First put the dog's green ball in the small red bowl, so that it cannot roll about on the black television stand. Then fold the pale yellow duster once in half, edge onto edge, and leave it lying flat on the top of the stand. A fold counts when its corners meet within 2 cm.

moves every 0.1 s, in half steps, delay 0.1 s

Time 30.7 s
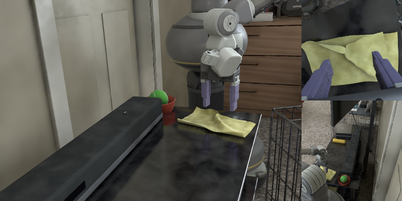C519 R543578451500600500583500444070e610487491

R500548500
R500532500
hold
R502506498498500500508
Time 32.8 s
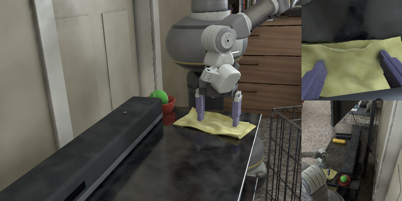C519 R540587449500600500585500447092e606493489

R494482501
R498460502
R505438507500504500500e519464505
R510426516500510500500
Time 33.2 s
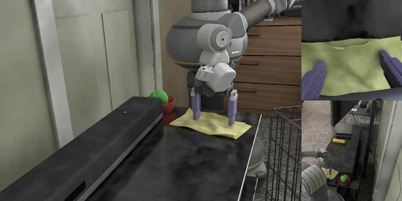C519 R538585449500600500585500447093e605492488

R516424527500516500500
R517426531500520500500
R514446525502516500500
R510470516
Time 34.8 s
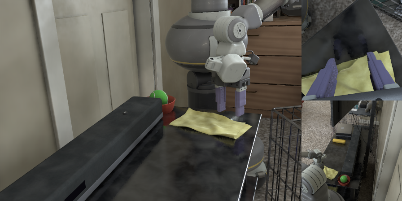C519 R551583453502600498564497423053e615487494

R495506493
R489500490
R489506490
R495512495
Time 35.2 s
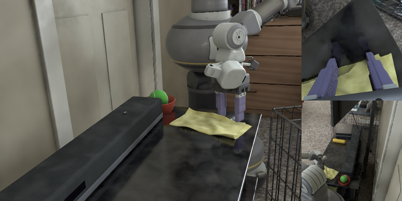C519 R551586452503600497563496423050e613489494

R498512498
R500508498500500502506
R502508498
R505508497500498500512
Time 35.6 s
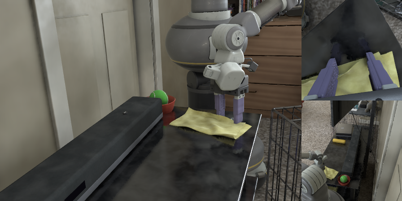C519 R550587452502600497563497423050e613490493

R505508495
R507508495500498498515
R505508495500500498500
R507508495
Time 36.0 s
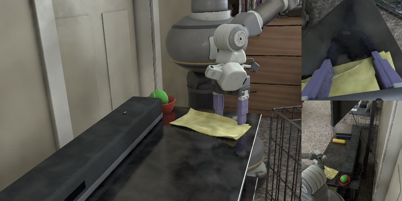C519 R550587451501600498564498423068e613490493

R507508493
hold
R507508495
hold
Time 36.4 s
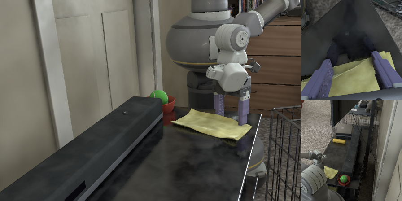C519 R551587450501600498564498423068e613490493

hold
hold
hold
R502484500
R502462500e506478501
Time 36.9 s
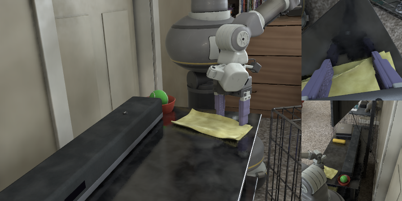C519 R551587450501600498564498423068e613490493

R492442501500496498500e506468499
R477436502500492500500e497472493
R451448504502484500500e479480480
R430460507502478502500e464492472
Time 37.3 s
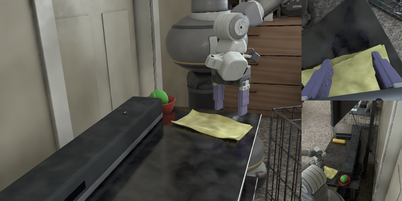C519 R550579450501600498566498425068e614486493

R414470507504472503500e453502466
R414476509504472503500e449504466
R436482506502478502500e463504476
R465492505
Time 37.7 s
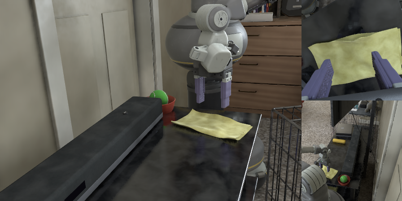C519 R536573451500600500576500435068e607485488

hold
hold
hold
hold
R493520505500502500492
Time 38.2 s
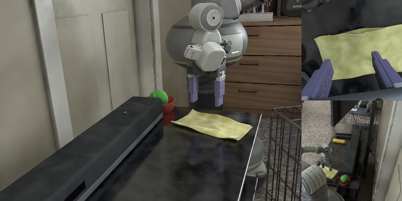C519 R533573451500600500578500438068e605485487

R486538510500506500500
R482554513
R486554514500506500500e484536497
R492550511e488536500
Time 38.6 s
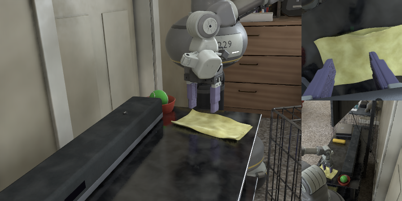C519 R531579453500600500577500436060e603488486

R497544508
R499530504
R503516505
R514504516
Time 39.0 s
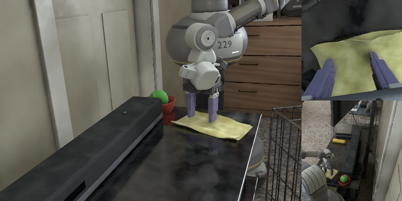C519 R531586454500600500576500435060e601493486

R526500530
R536500542
R539500545e544494527
R541500547e544496529
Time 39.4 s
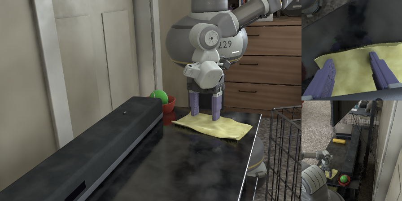C519 R535586459500600500576500435060e605492488

R539500545e540498529
R529500533e529496521
Re513500510
hold
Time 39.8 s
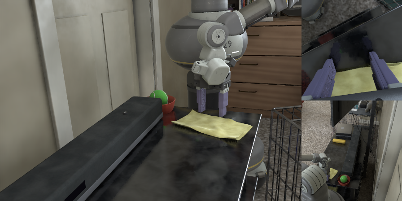C519 R540586465500600500576500435060e612491493

hold
hold
R500458498
R503418494500500500534e516448503
R509384479e518426503
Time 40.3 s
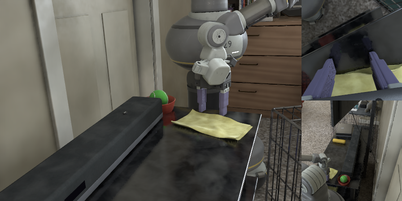C519 R541585466500600500576500435060e612491493

R518380464e519428507
R524382451e515426506
R527390448
R518422460
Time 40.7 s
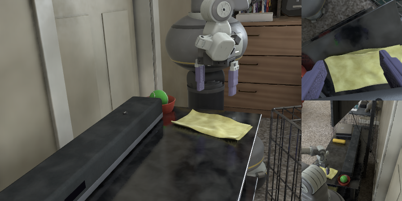C519 R543566461500600500576500435094e616479494

hold
hold
R500496498
hold
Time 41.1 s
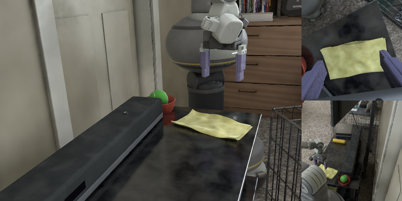C519 R545557456500600500576500435094e616472495

hold
hold
R500500500
hold
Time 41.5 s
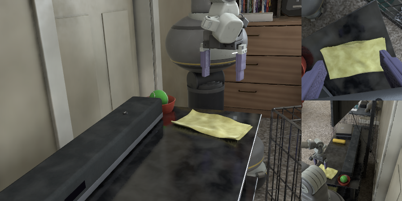C519 R546556456500600500576500435094e616472495

hold
hold
hold
hold
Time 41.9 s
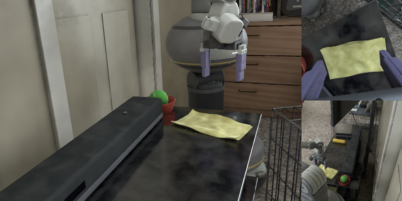C519 R546557456500600500576500435094e616472495

hold
hold
hold
hold
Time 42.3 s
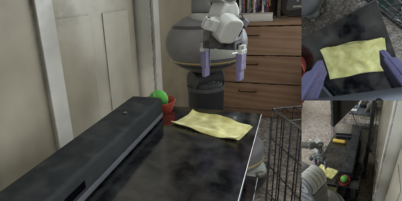C519 R546557456500600500576500435094e616472495

done
